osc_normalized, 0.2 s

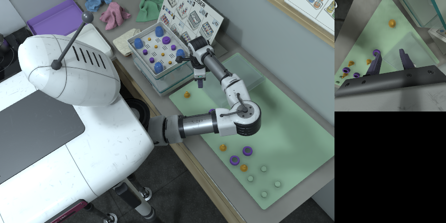R 617 155 167, 1 1 -100, 55 83 1, 50. Base. Camera 175 -487 1261, 19 47 -86, 83 -55 -12

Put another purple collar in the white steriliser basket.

[-0.016, -0.255, -0.167, 0.000, 0.000, 0.000, 0.10, 0.000, 0.000, 0.000]
